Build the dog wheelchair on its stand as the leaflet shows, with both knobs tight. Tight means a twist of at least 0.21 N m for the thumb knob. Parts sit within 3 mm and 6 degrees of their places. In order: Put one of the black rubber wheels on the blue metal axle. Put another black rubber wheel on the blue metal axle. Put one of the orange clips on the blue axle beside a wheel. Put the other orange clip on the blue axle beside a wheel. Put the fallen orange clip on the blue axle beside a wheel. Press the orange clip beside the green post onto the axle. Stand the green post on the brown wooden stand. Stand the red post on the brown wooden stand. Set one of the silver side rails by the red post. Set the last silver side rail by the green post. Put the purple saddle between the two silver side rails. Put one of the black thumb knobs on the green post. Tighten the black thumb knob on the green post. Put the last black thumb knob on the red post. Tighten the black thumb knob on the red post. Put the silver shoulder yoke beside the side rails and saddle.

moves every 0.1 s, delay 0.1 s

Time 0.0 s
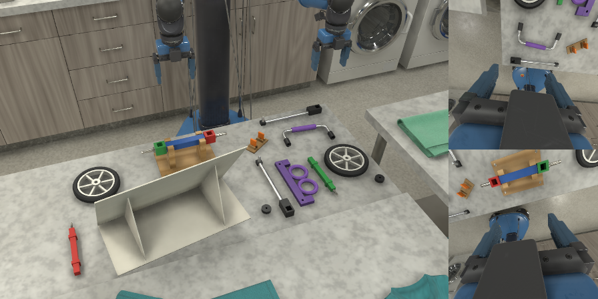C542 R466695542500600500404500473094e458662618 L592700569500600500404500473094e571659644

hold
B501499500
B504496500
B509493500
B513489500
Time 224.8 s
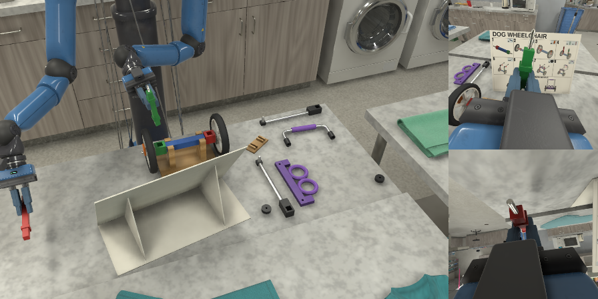C542 R365744446524570433594500533015e369702564 L452699513546518413411513456015e476710623

L503507503489507503500
L502509503491506502500
L501511502493505501500
L500512501495503501500
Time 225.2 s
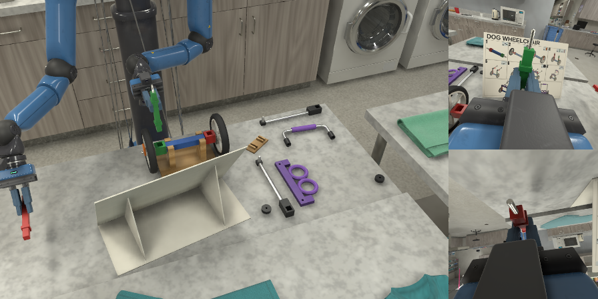C542 R365744446524570433594500533015e369702564 L453703515536504407407503464015e482710631

L500512501
L499513501499501500500
L499513500
L500511500
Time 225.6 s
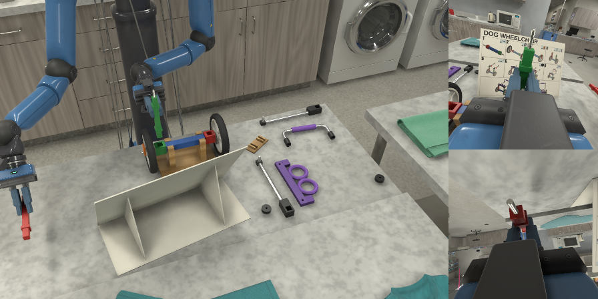C542 R365744446524570433594500533015e369702564 L453709515533500406406500467015e484710633

L499509500
L499507500
L499505500
hold
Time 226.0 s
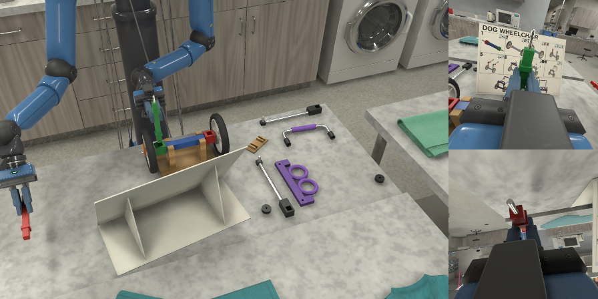C542 R365744446524570433594500533015e369702564 L453713515533500406406500467015e484710633

L500500500
hold
hold
L501500499
L501501499
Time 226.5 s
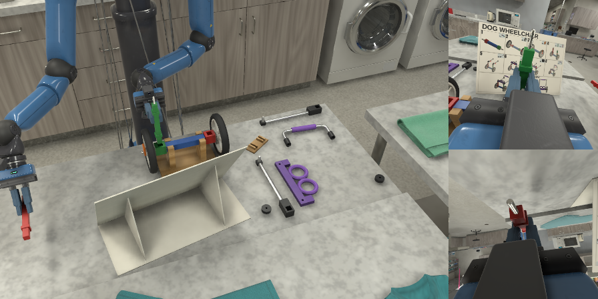C542 R365744446524570433594500533015e369702564 L453714515533500406406500467015e484710632

L501502499
L500502498
L500501498
L500501499
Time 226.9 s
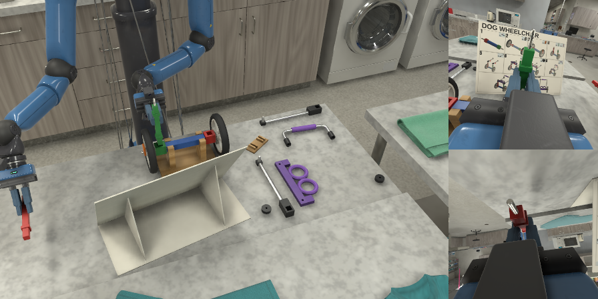C542 R365744446524570433594500533015e369702564 L453715514533500406406500467015e483710632

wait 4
L500500501
hold
L500501501
L500501500
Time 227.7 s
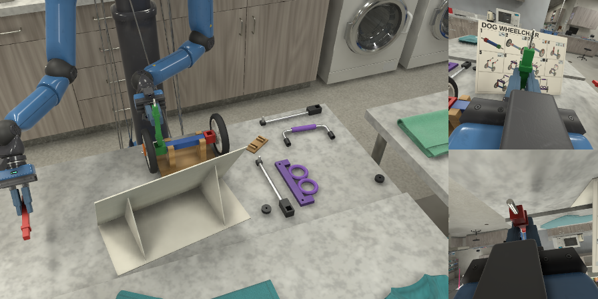C542 R365744446524570433594500533015e369702564 L453715514533500406406500467015e483710632

L500501500
L500502500
L500502500
L500503500
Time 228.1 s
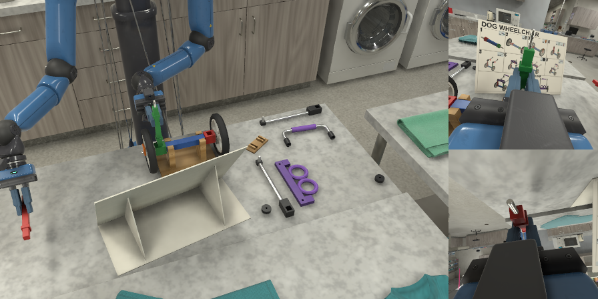C542 R365744446524570433594500533015e369702564 L453716514533500406406500467015e483710632

L501505500
L501505500
L501504500
L500504500
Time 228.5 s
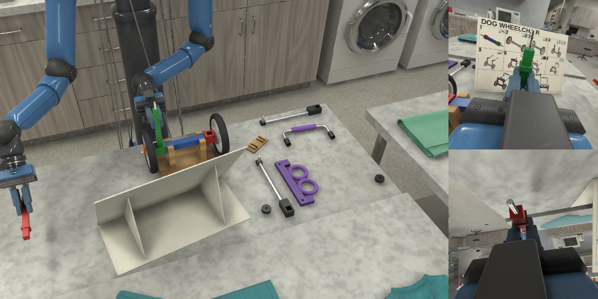C542 R365744446524570433594500533015e369702564 L453718514533500406406500467015e483710632

L500504500
L500504500
L500504500
L500503500
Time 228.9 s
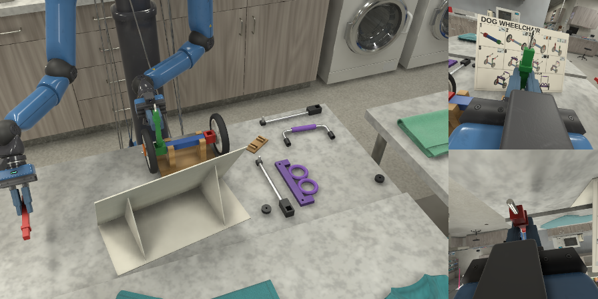C542 R365744446524570433594500533015e369702564 L453720513533500406406500467015e483710632

L500503500
L500503500
L500503500
L500502500
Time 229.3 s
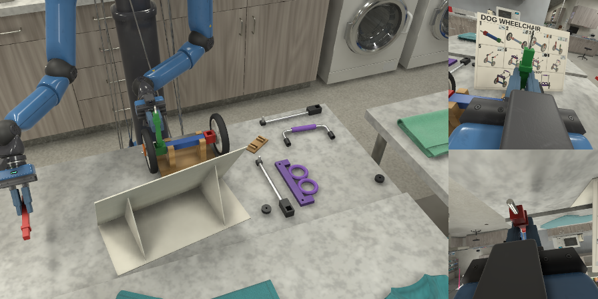C542 R365744446524570433594500533015e369702564 L453722513533500406406500467015e483710631

L500502500
hold
L500501500
hold
L500502500
hold
L500500500
hold
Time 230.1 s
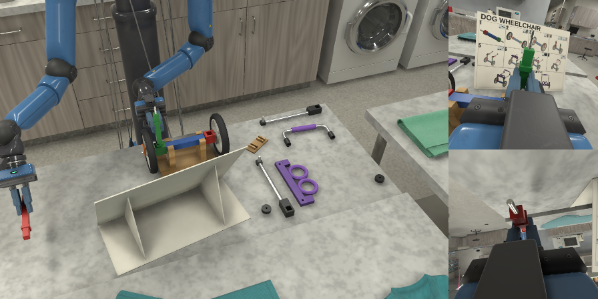C542 R365743446524570433594500533015e369702564 L453722514533500406406500467015e482710631

hold
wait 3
L500500500500500500514
L500500500500500500510
hold
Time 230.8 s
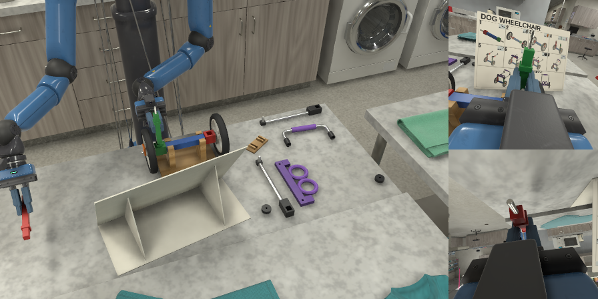C542 R365744446524570433594500533015e369702564 L453722513533500406406500467015e482710631

hold
hold
hold
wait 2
R501499501499499501500 L499499502
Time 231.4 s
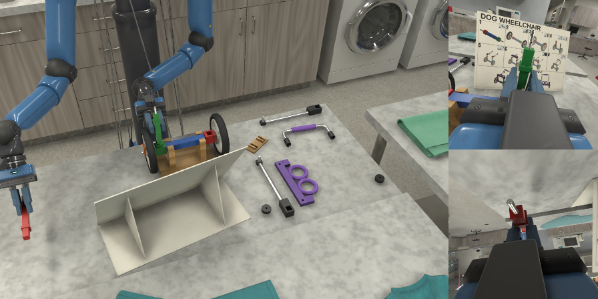C542 R365744446524570433594500533015e369702564 L453722513533500406406500467025e482710631

R503498503499497503500 L498499505
R506496506498494505500 L497500508
R509496508497491507500 L497500510
R512495510497489509500 L497499511
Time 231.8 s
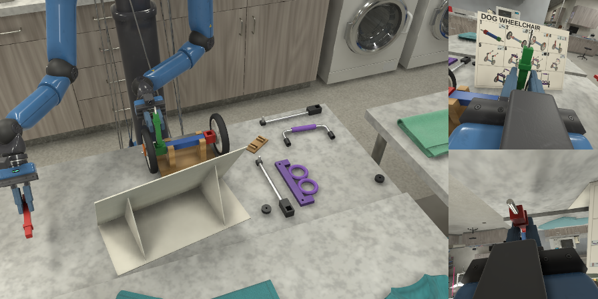C542 R367743447524570433592505538015e369703565 L452722515533500406406500467025e483710632

R513494511496488511500 L497500512
R513495513496487511500 L500499511502500500500
R513495513496487511500 L503497509503500501500
R513495513496487511500 L508495508506499503500
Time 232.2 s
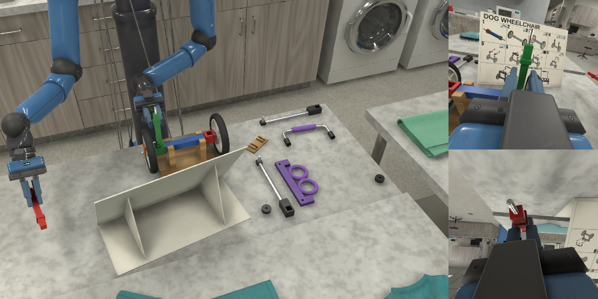C542 R372741452525570433582521553015e371705570 L451722520533501406406501467025e485710634

R512494512496487511500 L513493508508499503500
R511494512496487511500 L518491509510500504500
R512494512495487511500 L522491510513500504503
R511495513495487511500 L526491509514500505500
